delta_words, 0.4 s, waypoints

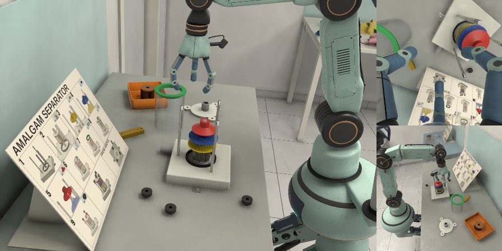R 44 447 1006, 0 100 -1, -10 -1 -99, 79, tips 0 -48 147, 41 24 147, -41 24 147. Base. Camera 685, 4 51 86, 100 -7 0

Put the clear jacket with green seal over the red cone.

R left 35 down 11 away 74 tipaway 0 open 37t500478500i520511500m480512500 B500500500
